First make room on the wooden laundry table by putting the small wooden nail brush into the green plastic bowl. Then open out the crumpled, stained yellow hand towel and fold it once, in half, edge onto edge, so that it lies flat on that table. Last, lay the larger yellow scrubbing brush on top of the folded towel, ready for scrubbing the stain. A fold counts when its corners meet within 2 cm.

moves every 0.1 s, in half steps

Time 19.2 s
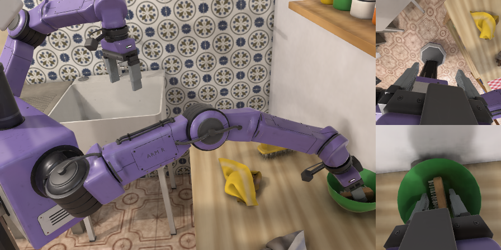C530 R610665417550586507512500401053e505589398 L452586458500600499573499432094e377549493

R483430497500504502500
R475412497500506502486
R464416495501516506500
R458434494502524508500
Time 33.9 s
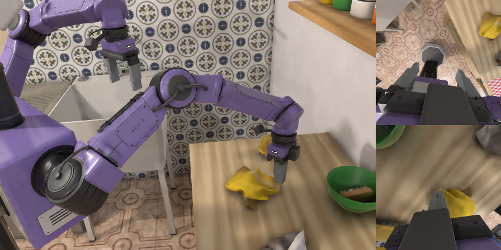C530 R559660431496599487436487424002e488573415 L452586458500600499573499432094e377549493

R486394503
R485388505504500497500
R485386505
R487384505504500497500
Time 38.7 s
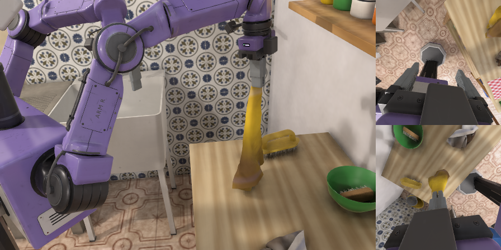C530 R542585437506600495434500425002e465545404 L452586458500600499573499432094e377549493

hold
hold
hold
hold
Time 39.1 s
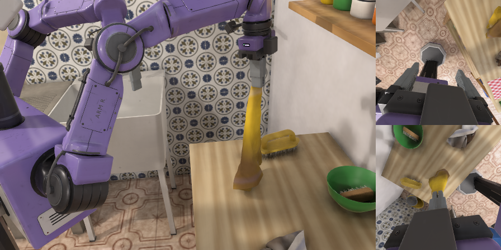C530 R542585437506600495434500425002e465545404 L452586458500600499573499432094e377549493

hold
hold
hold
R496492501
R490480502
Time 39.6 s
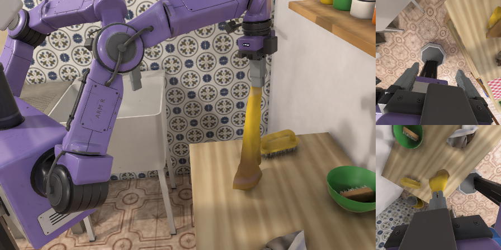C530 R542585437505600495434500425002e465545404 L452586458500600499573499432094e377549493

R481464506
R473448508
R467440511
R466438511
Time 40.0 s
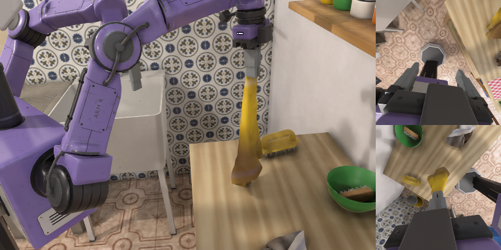C530 R538577438506600495434500425002e464544403 L452586458500600499573499432094e377549493

R469448508
R477460507
R486476503
hold
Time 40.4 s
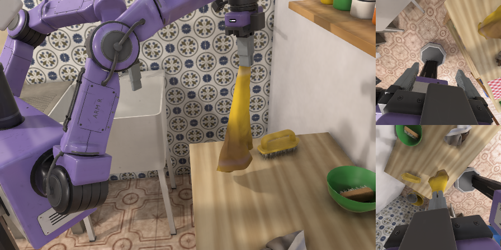C530 R535571439506600495434500425002e463543402 L452586458500600499573499432094e377549493

hold
hold
hold
hold
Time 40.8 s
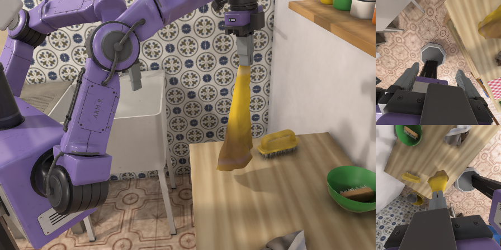C530 R534571439506600495434500425002e463543402 L452586458500600499573499432094e377549493

hold
hold
hold
hold
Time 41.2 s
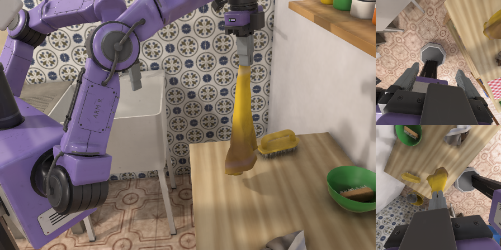C530 R534571439506600495434500425002e463543402 L452586458500600499573499432094e377549493

hold
hold
hold
hold
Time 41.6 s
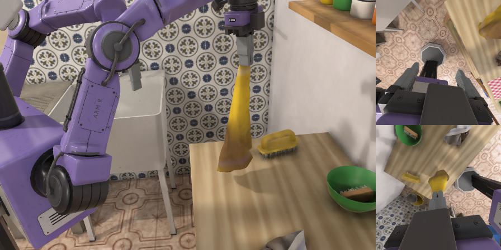C530 R534571439506600495434500425002e463543402 L452586458500600499573499432094e377549493

hold
hold
hold
hold
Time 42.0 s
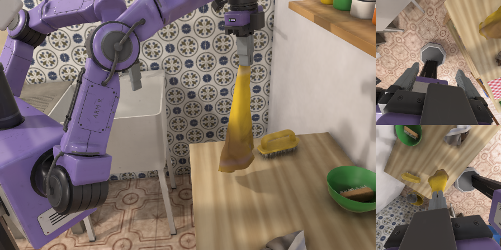C530 R534571439506600495434500425002e463543402 L452586458500600499573499432094e377549493

hold
hold
hold
hold
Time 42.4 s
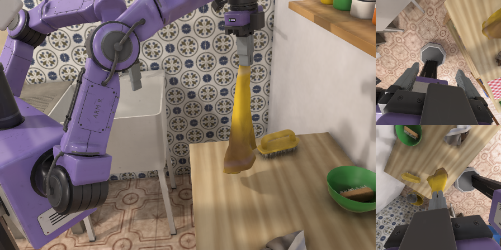C530 R534571439506600495434500425002e463543402 L452586458500600499573499432094e377549493

hold
hold
hold
hold
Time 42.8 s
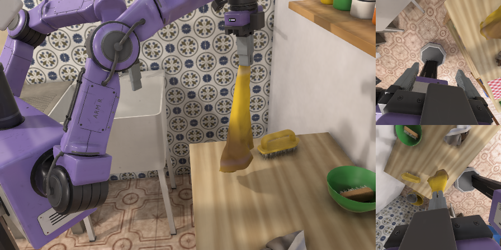C530 R534571439506600495434500425002e463543402 L452586458500600499573499432094e377549493

hold
hold
hold
hold
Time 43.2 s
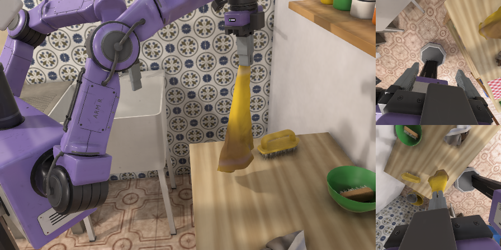C530 R534571439506600495434500425002e463543402 L452586458500600499573499432094e377549493

hold
hold
hold
hold
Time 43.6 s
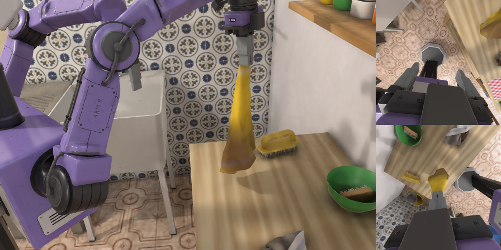C530 R534571439506600495434500425002e463543402 L452586458500600499573499432094e377549493

hold
hold
hold
hold
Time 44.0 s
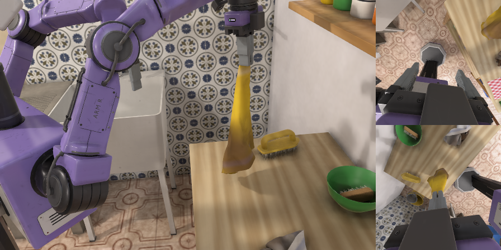C530 R534571439506600495434500425002e463543402 L452586458500600499573499432094e377549493

hold
hold
hold
hold
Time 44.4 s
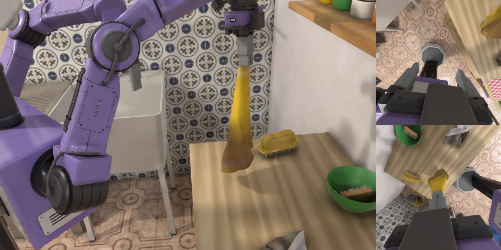C530 R534571439506600495434500425002e463543402 L452586458500600499573499432094e377549493

hold
hold
hold
hold
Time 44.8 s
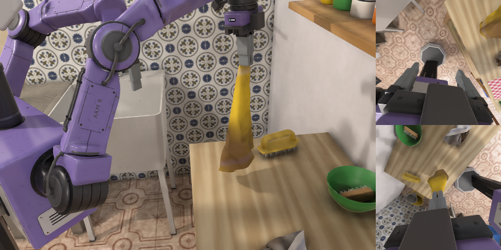C530 R534571439506600495434500425002e463543402 L452586458500600499573499432094e377549493

hold
hold
hold
hold
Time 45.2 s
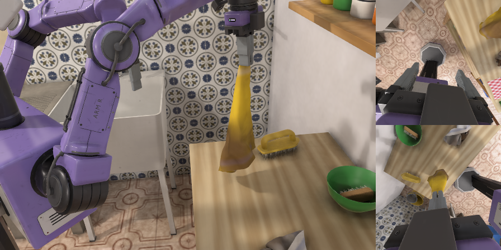C530 R534571439506600495434500425002e463543402 L452586458500600499573499432094e377549493

hold
hold
hold
hold
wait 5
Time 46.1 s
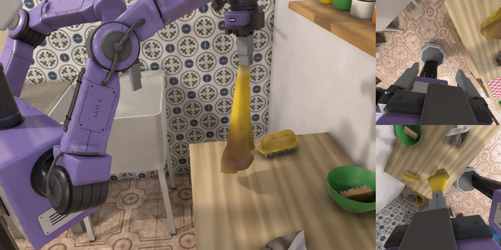C530 R534571439506600495434500425002e463543402 L452586458500600499573499432094e377549493

hold
hold
hold
hold
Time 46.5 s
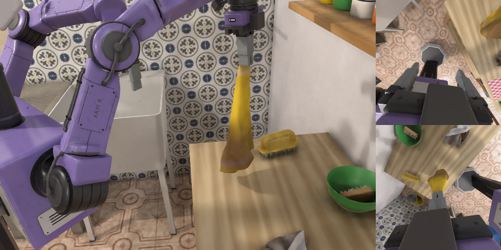C530 R534571439506600495434500425002e463543402 L452586458500600499573499432094e377549493

hold
hold
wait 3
R500500500500496500500
R500500500500494500500
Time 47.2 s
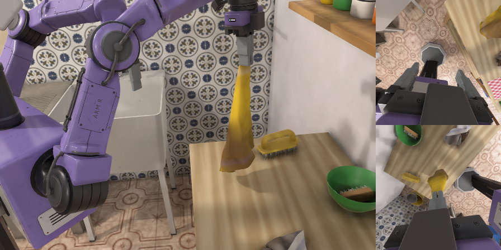C530 R534571439506600495435500424002e463543402 L452586458500600499573499432094e377549493

R500498500500488500500
R498498500500484500500
R498498502500478500500
R498500502500472500500
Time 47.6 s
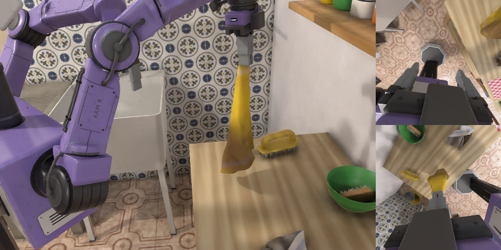C530 R534571439506600495442500419002e463543401 L452586458500600499573499432094e377549493

R498500502500468500500
R498500500500462500500
R496500501500458502500
R495502503500454502500
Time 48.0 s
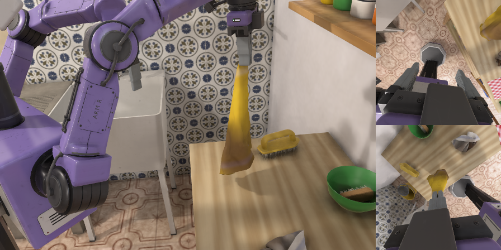C530 R534571440506600497459500409002e463542400 L452586458500600499573499432094e377549493

R495500503500452502500e495498497
R495500503500452500500
R495500503500450500500
R495500503500450500500
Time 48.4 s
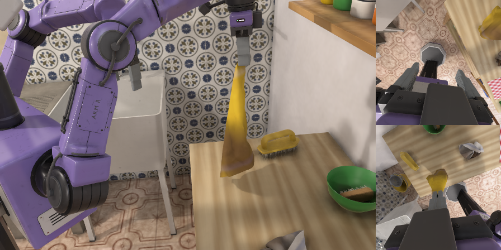C530 R534571440507600499484500401002e462542400 L452586458500600499573499432094e377549493

R495500503500450502500
R496500501498450502500
R496500501498450502500
R496500503498450500500
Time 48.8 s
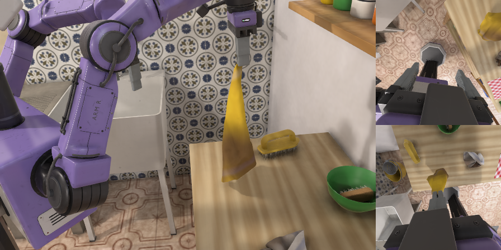C530 R533571441506600500511499401002e462541398 L452586458500600499573499432094e377549493

R496500503500450500500
R496498503500450500500
R496498503500450502500
R496500503500450502500
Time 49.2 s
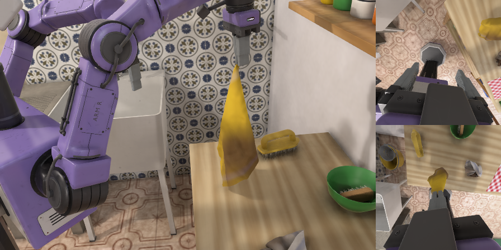C530 R533571441505600501537499407002e463541396 L452586458500600499573499432094e377549493

R496500503500450502500
R496500503500450500500
R495500503500450500500
R495500503500450500500
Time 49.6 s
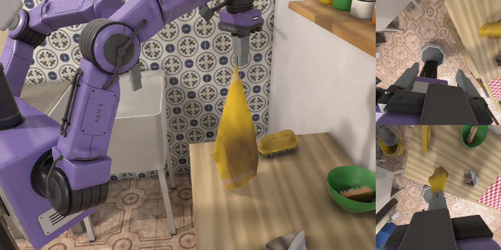C530 R532571442505600502558499419002e464540394 L452586458500600499573499432094e377549493

R495500503500452500500
R496500501500452502500
R495500503498452502500
R494498501498452502500
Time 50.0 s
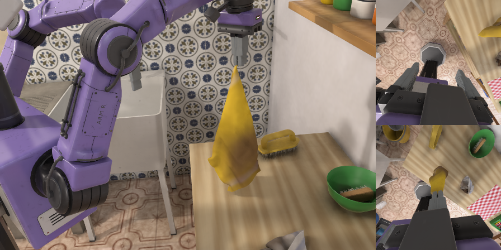C530 R532571442503600503579500439002e465540392 L452586458500600499573499432094e377549493

R495500503500454500500
R496500503500458500500
R496500503500462500500
R496500503500468500500
